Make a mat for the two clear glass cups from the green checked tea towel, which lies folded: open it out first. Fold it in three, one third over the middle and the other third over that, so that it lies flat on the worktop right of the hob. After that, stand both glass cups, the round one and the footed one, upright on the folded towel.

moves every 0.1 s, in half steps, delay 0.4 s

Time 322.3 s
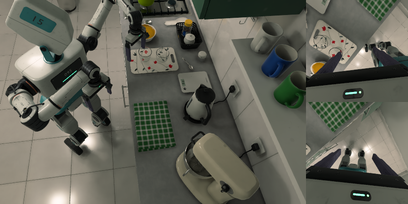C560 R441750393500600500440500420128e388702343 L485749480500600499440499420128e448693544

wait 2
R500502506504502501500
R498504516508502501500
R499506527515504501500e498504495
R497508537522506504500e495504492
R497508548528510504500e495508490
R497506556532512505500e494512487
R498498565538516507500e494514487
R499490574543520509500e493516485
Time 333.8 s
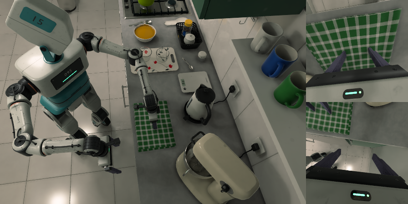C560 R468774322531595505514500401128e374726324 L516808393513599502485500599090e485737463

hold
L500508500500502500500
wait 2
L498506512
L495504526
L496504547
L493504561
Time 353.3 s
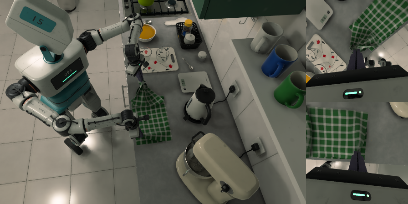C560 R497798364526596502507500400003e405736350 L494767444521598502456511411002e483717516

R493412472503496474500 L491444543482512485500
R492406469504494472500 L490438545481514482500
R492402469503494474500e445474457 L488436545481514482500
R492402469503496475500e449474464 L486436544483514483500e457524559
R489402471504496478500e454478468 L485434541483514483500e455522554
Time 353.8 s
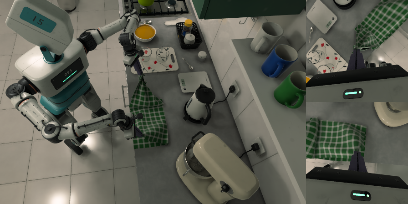C560 R495781358543590504510500401003e394731338 L492757452531594488449505414002e476720530

R484402473503498480500 L481430536483514483500
R482404474502498484500 L476430532483514483500
R481404476503498486500 L474430531483512483500
R481404476502500488500 L472430530485512484500
R479402475502500488500 L471428528485514482500
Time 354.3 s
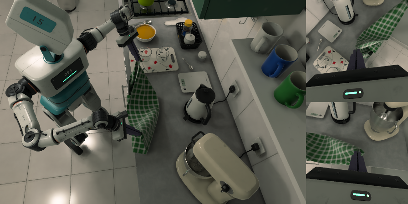C560 R492754350563577509514500401003e380725328 L488738464543584466438500422002e465727546

R478402477502500488500e480468497 L470426523485514482500
R480402480502500488500e477464500 L472426519485512484500
R480402484502500488500 L471428515484514486500
R479402486502500488500 L469428510484514486500
R480402491500500487500 L471426504483514488500
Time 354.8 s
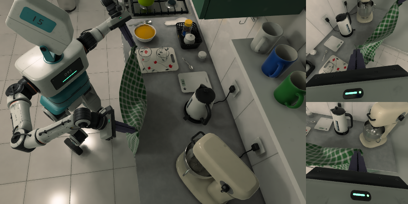C560 R486727343572569511515500401003e374718326 L480718472551568448428500430002e460731551

R482412491500500489500 L472434501485512488500
R486424493502502490500 L477444500489510490500
R489444494503502492500 L483458500490508492500
R492462497500500494500 L489472500493506495500
R496482499e493486502 L496486501
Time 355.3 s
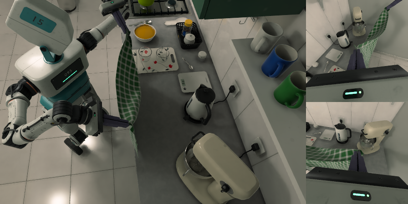C560 R481700340579560512515499401003e371708328 L472698474551553432420500440002e460728550

R498494499e496490501 L498496499498500499500
hold
hold
hold
hold
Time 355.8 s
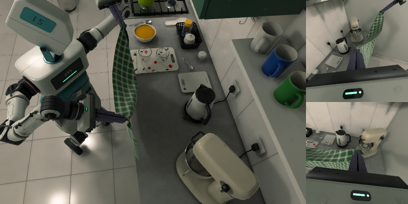C560 R479691339581557512515499401003e369705329 L469692474550547427418500443002e461726550

hold
hold
hold
hold
hold
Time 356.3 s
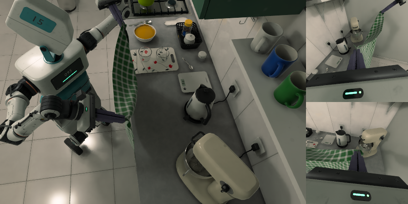C560 R479691339581557512515499401003e369705329 L469692474550547427418500443002e461726550

hold
hold
hold
hold
hold
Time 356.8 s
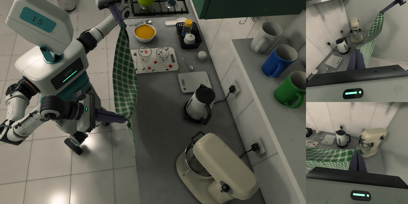C560 R479692339581557512515499401003e369705329 L469692474550547427418500443002e461726550

hold
hold
hold
hold
hold
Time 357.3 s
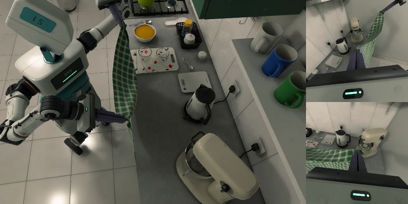C560 R479691339581557512514499401003e369705329 L469692474550547427418500443002e461726550

hold
hold
hold
hold
hold
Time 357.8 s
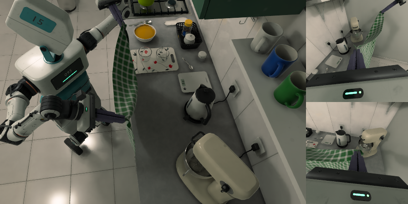C560 R479691339581557512514499401003e369705329 L469692474550547427418500443002e461726550

hold
hold
hold
hold
hold
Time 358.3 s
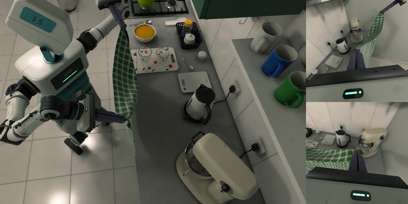C560 R479691339581557512514499401003e369705329 L469692474550547427418500443002e461726550

hold
hold
hold
hold
R499508502502500501500 L497506503500502500500
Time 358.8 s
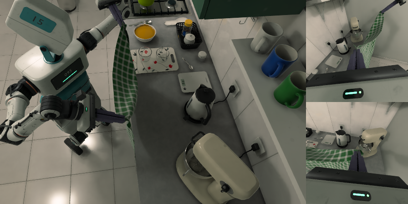C560 R479691339581557512515499401003e369705329 L469692474550547427418500443002e461726550

R498518506501500503500 L494516506502502501500
R497530509 L487528512504504501500
R499540515499500504500 L482536515503504503500
R507544515500500506500 L490536516503502503500
R521538514500500506500 L505534515505498504500
R540528512500500506500 L525526513507494505500
R555520512 L539518510507490505500
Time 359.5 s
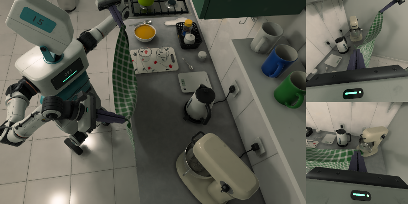C560 R478696341581558512514500401003e368708327 L467696476548548427417500445002e458731552

R562514512499500504500 L547514511505488504500
R562514510499502504500 L550514510505486504500
R562514510499504504500 L552518510507482505500
R562520510499508502500 L554524509506478506500
R560526509500512500500 L557530508508474507500
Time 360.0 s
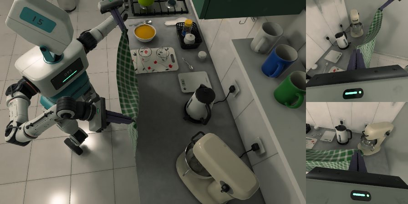C560 R488705344577562512514501401003e378708332 L472703479550553432419500441002e456735554

R560532509500514500500 L556532510508472507500
R559536509499514497500e531502531 L554536509506470506500
R557538508499514496500 L554540509506468506500
R551540506499514496500 L550544508504466506500
R549544505499514497500 L549546507503466503500
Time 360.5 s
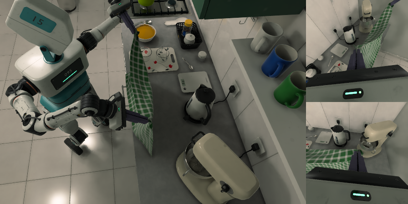C560 R505711347576565507508501400003e392707343 L488710482559561446433500426002e457735553

R549548507499512496500 L549548507501466503500
R546546508498510493500 L546548508500464500500
R543546505499510491500 L547548506501464498500
R542544507498508487500 L549550507501466498500
R540546506497506484500 L549552507501466496500
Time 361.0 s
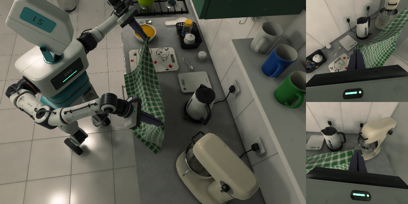C560 R520722349577563497495500400003e400711351 L502722484568566469459500409002e457735553

R540544508498504482500 L549552507500466494500
R538542505499504480500 L549552507500466494500
R538542505499506480500 L548552509500464494500
R538544505498506482500 L547552506500464494500
R538544505496506482500e515530516 L547552506500466494500
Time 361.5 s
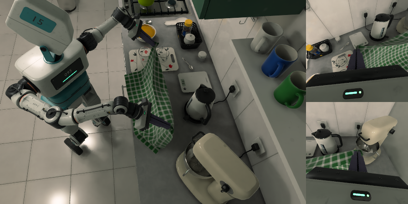C560 R532735351583554490488500401003e404720352 L516736486576565494491501400002e459734552

R537542505496504482500 L544550507500468494500
R532536505497504484500 L540546508500470494500e529490468
R525528503500504489500 L530534505501478496500e525490473
R516516502499502491500 L518520502501486498500e515492482
R506506500 L508512503
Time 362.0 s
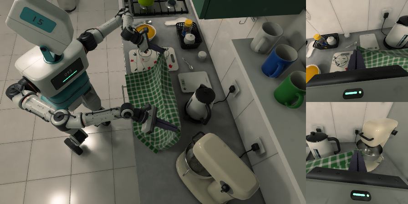C560 R543747353591538484483500401003e407729355 L529751488577561520525501403002e467732544

hold
L499500502500500500500
R500500500 L498500499
hold
hold
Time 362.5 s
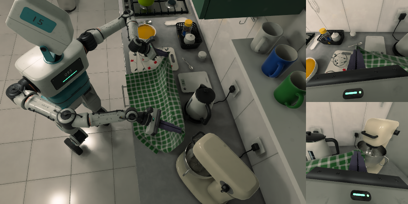C560 R547753353593531482481500402003e409734359 L535758489574559532539500408002e471731540

hold
hold
hold
hold
hold
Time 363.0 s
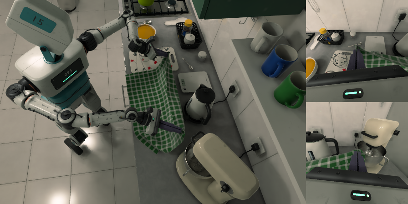C560 R547753353593531482481500402003e409734359 L535758489574559532539500408002e471731540

hold
R494492498501500503500 L494490500500504500500
R486482497500500506500 L485480499499510502500
R474466495501498509500 L472466496499520504500
R465454496502494513500 L462454493499528504500
R460448494503494516500 L456446493501532504500
R458446493502494518500 L453444494500534506500
R458444493502494518500 L451444493500534506500
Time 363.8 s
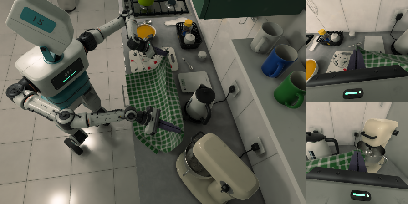C560 R545749353592535483482500402003e408730356 L531753488576560525531500405002e468731543

R457444495502494518500 L452442491500534506500
R456444493502494518500 L452442491500534506500
R456444493502494518500e487456502 L451442493500534506500
R455444494501494515500e485456501 L451444493499534504500
R451444493502492511500e481464493 L451446493497534501500
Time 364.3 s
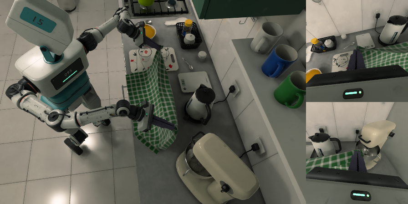C560 R533734351586549489488500401003e402719350 L518738486577564500499501400002e461734551

R448444492502490507500e473470482 L451448493498534499500
R444442490501488504500 L450450490497534497500
R439440493499486502500 L450452492496532494500
R439442493499486502500 L451452493496532492500
R440440491500486500500 L451452493496534492500
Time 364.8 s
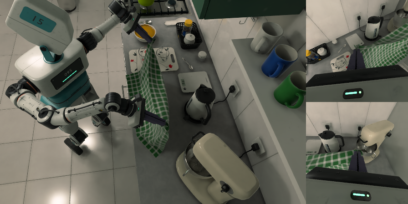C560 R520718349580559496495500400003e397709348 L505722484571565474466499406002e458734552

R439442493500486500500 L451452493495534492500
R435448491500488500500 L450456492494532494500
R431456492500490500500 L446462491496530494500
R427466490501492498500 L447468489496526494500
R421476488e438498460 L445474488495522496500
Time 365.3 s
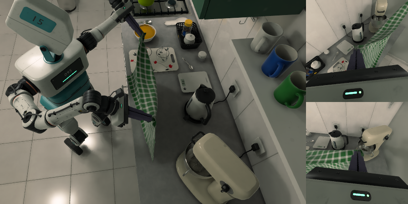C560 R503702347580560506508500400003e387704341 L491709482564558450438499421002e457734553

R417486489503498499500 L442478490495520496500
R419490490 L444480490495518496500
R429500491500500500500 L452486491496516499500
R443510492 L460492492496512499500
R463524495501500503500 L472500496498508499500
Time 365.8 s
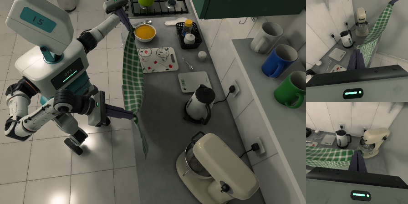C560 R482693345580558511514500401003e371703330 L475701480552553433421500438002e458733553

R482536498501498504500 L482508498
R494540500500498506500 L490512498500502500500
R496538499500500506500 L494510498
R496530501 L494508500
R498518499499500502500 L496506501
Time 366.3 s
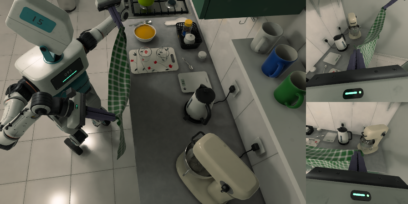C560 R468697343580559511514500401003e360708324 L465699478546550427416500446002e458732553

R500508500
hold
R500500500 L500500500
hold
hold
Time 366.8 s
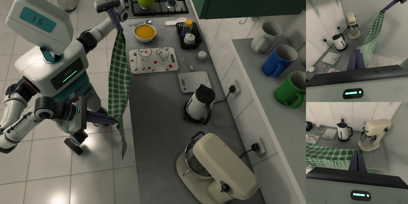C560 R467704343578561511514500401003e359711322 L464701478546550427416500446002e457734553

R500500500
hold
hold
hold
hold
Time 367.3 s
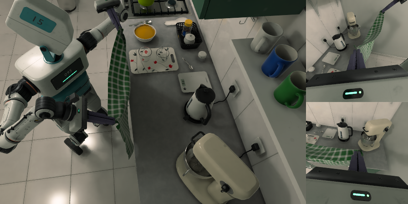C560 R468704343578562511514500401003e359711322 L464701478546550427416500446002e457734553

hold
hold
hold
hold
hold
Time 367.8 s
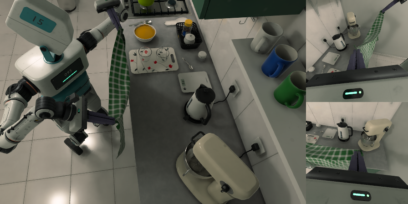C560 R468704343578562511514500401003e359711322 L464701478546550427416500446002e457734553

hold
hold
hold
hold
hold
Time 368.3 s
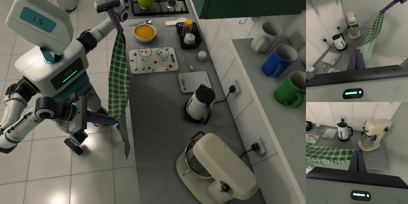C560 R468704343578562511514500401003e359711322 L464701478546550427416500446002e457734553

hold
hold
hold
hold
hold
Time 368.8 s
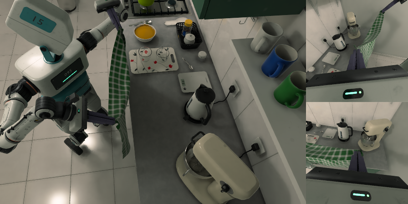C560 R468704343578562511514500401003e359711322 L464701478546550427416500446002e457734553

hold
hold
hold
hold
hold
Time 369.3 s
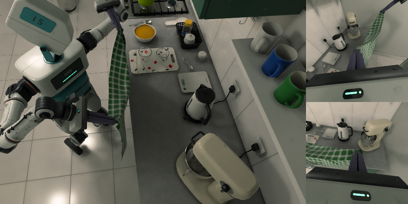C560 R468704343578562511514500401003e359711322 L464701478546550427416500446002e457734553

hold
hold
hold
hold
hold
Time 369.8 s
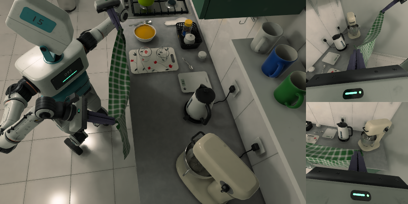C560 R468704343578562511514500401003e359711322 L464701478546550427416500446002e457734553

hold
hold
hold
hold
hold
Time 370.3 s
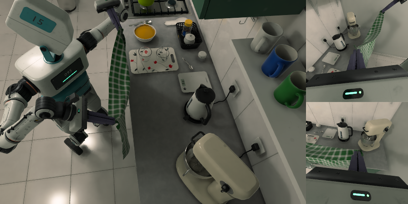C560 R468704343578562511514500401003e359711322 L464701478546550427416500446002e457734553

hold
R508502501 L504502501
R518504502 L508502503500498500500
R531510503499498502500 L514504503502496501500
R542512502e528490512 L519506505504494501500
R552512504499500502500e536490517 L525506507503494503500
